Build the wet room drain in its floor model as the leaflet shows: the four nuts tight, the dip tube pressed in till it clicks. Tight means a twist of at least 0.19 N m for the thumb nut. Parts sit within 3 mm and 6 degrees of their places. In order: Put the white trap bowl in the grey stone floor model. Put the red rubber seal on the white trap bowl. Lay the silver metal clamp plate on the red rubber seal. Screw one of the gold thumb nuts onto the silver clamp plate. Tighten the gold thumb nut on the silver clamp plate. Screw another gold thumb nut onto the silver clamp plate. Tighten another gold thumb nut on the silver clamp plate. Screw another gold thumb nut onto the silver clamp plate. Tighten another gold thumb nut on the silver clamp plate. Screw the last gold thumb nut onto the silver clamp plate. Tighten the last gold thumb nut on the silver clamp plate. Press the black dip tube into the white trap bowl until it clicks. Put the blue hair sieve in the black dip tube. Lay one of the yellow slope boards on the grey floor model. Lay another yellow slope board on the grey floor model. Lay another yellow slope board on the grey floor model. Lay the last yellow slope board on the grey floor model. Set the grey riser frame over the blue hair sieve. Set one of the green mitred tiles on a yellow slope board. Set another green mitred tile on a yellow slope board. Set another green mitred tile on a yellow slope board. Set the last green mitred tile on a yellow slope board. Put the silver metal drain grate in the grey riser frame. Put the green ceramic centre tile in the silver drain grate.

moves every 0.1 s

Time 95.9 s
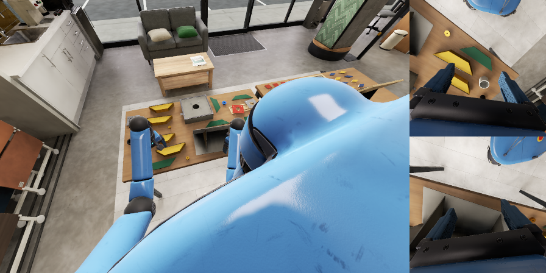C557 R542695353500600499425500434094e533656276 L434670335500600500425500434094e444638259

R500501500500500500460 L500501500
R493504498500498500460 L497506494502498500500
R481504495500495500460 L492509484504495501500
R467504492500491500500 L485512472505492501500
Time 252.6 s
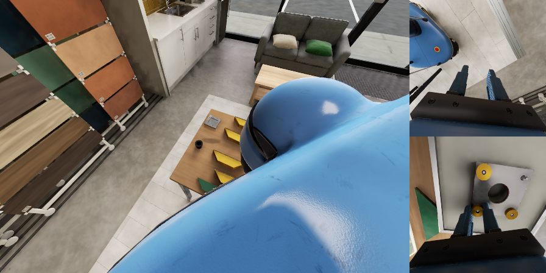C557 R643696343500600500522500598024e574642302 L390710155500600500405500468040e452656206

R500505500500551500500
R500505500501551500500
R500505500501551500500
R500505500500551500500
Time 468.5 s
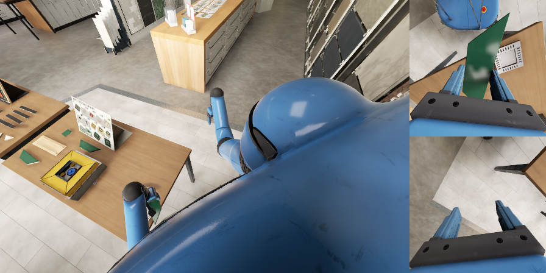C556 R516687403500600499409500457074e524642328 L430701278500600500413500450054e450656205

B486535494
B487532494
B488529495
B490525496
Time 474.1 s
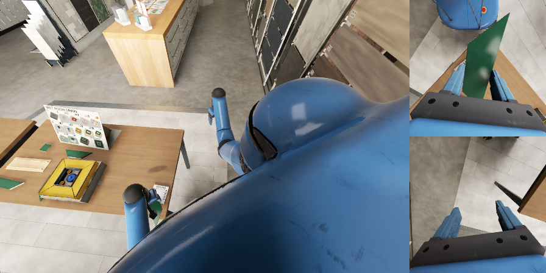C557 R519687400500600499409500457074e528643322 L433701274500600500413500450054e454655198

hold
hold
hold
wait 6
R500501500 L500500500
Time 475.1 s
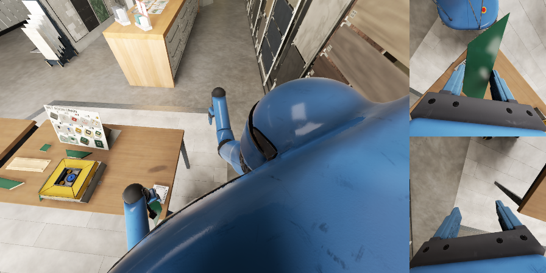C557 R519686400500600499409500457074e528643322 L433700274500600500413500450054e454655199

hold
hold
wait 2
B499501498
B497505494
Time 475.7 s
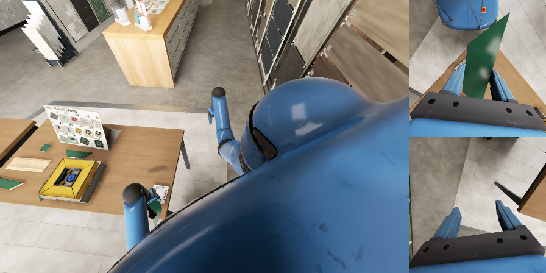C557 R519686400500600499409500457074e528643322 L433699274500600500413500450054e453655198

B494510488
L500503498 B491515481
B488520475
B486526469
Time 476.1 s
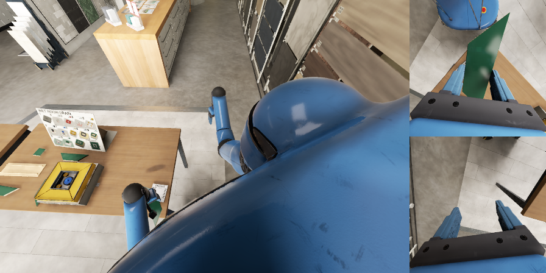C557 R519686399500600499409499457074e528643321 L433699274500600500413500450054e453655198

B483530463
B481534458
B479537454
B478540450
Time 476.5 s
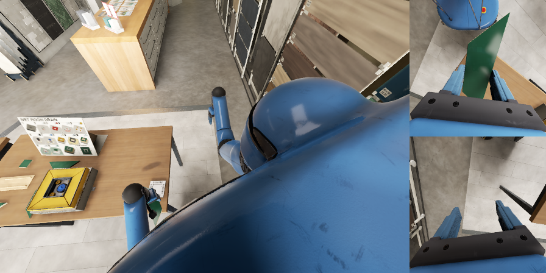C557 R519686400500600499409499457074e528643322 L433699274500600500413500450054e453655198

B477543447
B476546445
B475547443
B474548441
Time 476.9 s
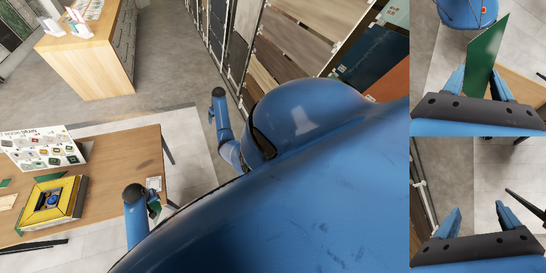C557 R519686400500600499409499457074e527643322 L433699274500600500413500450054e453655198

B474548441
B474547442
B475546444
B476545445
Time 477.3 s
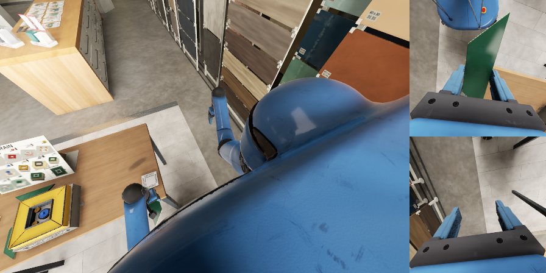C557 R519685400500600499409499457074e527643323 L433699275500600500413500450054e453655199

B477542447
B479539451
B480536456
B482532460
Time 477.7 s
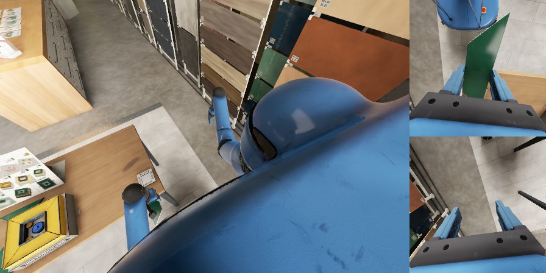C557 R519685400500600499409500457074e528643323 L433699275500600500413500450054e453656199

B484528465
B486524471
B489519477
B492513483
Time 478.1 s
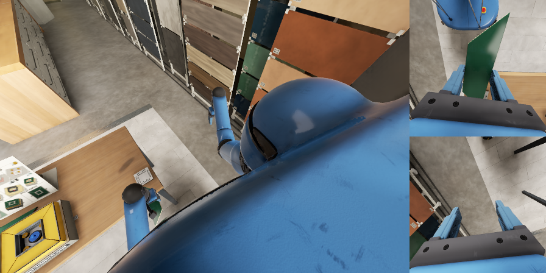C557 R519685400500600499409500457074e528643323 L433699275500600500413500450054e453656199

B495508489
hold
B501504499
B504509500
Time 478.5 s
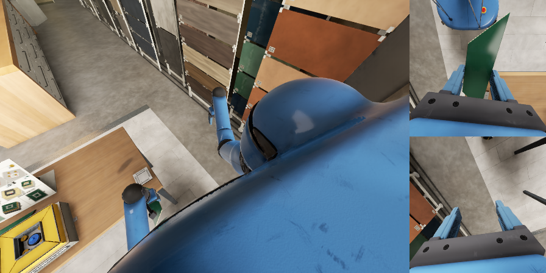C557 R519686400500600499409499457074e527643322 L433699274500600500413500450054e453655199

B506515500
B508521501
B510528501
B513534500
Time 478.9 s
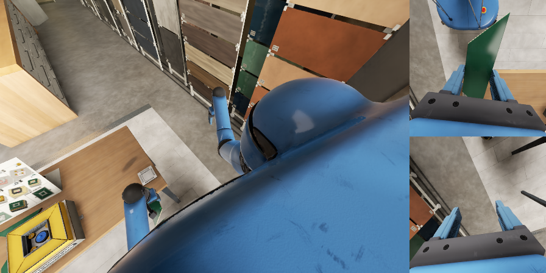C557 R519686400500600499409499457074e527643322 L433699274500600500413500450054e453655198

B515539499
B517544500
B518549500
B520553500
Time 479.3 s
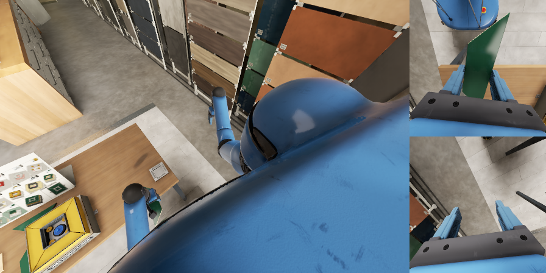C557 R519686400500600499409499457074e527643322 L433699274500600500413500450054e453655198

B521556500
B522559500
B523562499
B525564499
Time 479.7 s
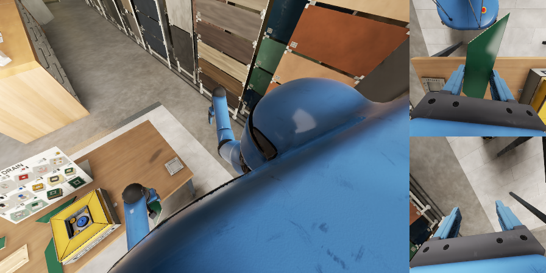C557 R519686400500600499409500457074e524643321 L433699274500600500413500450054e450655197

B525565500
B525566500
B525566500
B525565500
